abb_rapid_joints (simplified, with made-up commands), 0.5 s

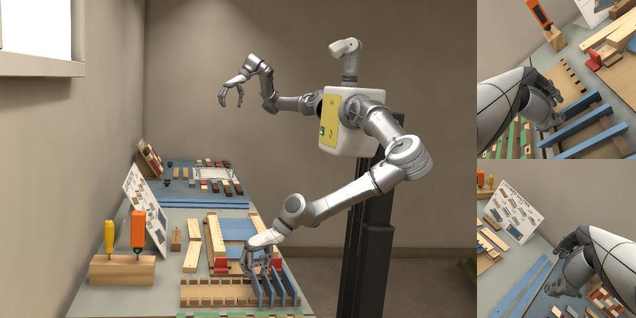R joints 40 77 -2 139 83 -96 50, 503 -321 1366, 0 0 -100, 98 21 0, 62, tips 12 12 134, 25 90 136, 6 89 136, -11 90 131. L joints 3 78 -45 102 26 -25 58, 503 538 918, 0 0 -100, -100 1 0, 20, tips 16 -33 134, 25 -68 136, 7 -69 136, -11 -43 71. Torso joints 905. Base. Camera 748 1664 1475, -14 -97 -18, -99 14 6
T_ROB_R: MoveAbsJ [40.1,76.6,-1.8,138.7,82.8,-96.5,50.3], v10, fine, tool0;
T_ROB_R: g_MoveTo 61.5;
T_ROB_R: Set_thumb [12.2,11.8,134.0];
T_ROB_R: Set_index [24.9,89.7,135.7];
T_ROB_R: Set_middle [6.4,89.3,135.7];
T_ROB_R: Set_ring [-11.2,90.2,131.3];
T_ROB_L: MoveAbsJ [3.2,78.5,-44.7,102.5,26.2,-25.0,58.0], v10, fine, tool0;
T_ROB_L: g_MoveTo 19.5;
T_ROB_L: Set_thumb [15.6,-32.9,134.4];
T_ROB_L: Set_index [25.4,-68.4,135.5];
T_ROB_L: Set_middle [6.9,-68.9,135.6];
T_ROB_L: Set_ring [-10.7,-43.5,70.9];
Set_torso [905.1];
Set_base [0.0,0.0,0.0];

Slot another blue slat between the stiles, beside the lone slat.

T_ROB_R: g_MoveTo 61.8;
T_ROB_R: Set_thumb [11.9,11.9,134.0];
T_ROB_R: Set_index [24.9,89.6,135.7];
T_ROB_R: Set_ring [-11.2,90.1,131.2];
T_ROB_L: MoveAbsJ [3.2,77.9,-44.6,102.4,25.6,-25.3,58.0], v10, fine, tool0;
T_ROB_L: Set_thumb [15.5,-32.8,133.9];
T_ROB_L: Set_middle [6.9,-68.5,135.6];
T_ROB_L: Set_ring [-10.7,-43.7,70.3];
